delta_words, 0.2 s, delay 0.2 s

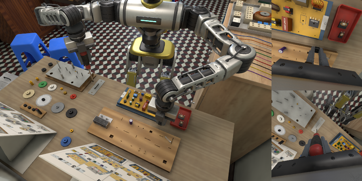R -242 485 584, 0 100 0, 91 0 41, 29. L 93 628 341, 0 100 -1, 90 -1 -44, 15. Base. Camera 673, -2 77 64, 100 2 0

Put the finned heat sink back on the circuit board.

R right 0 tipaway 0 close 29 L left 11 away 59 tipaway 0 close 15 B500500500
